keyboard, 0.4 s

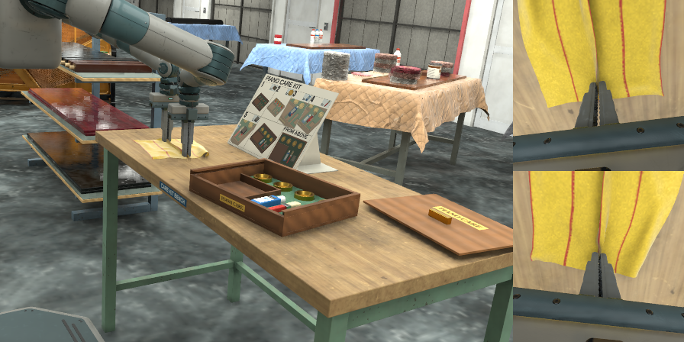R -194 512 1893, 0 100 0, 90 0 43, 2. L -289 512 2075, 0 100 0, -89 0 -46, 5. Base. Camera 526, 2 28 96, 100 -9 0

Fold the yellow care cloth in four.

R> f1 w1 z2 L> s1 x3
